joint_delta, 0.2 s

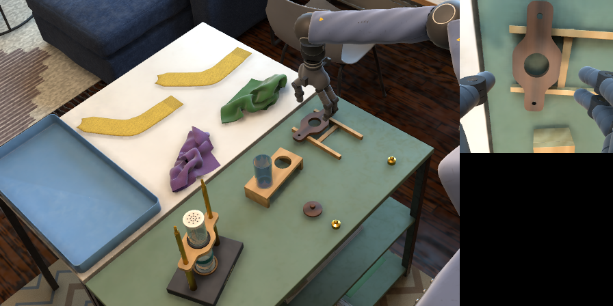R joints 103 27 -129 62 -66 25 -63, 965 -352 108, 0 0 -100, -99 -17 0, 101, tips 0 -63 176, 15 61 178, -15 61 178. Torso joints 684. Camera -234 614 1576, 60 -31 -73, -56 -82 -11

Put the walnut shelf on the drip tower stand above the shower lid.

R473503523488496478490501t500500500i500501500m500500500
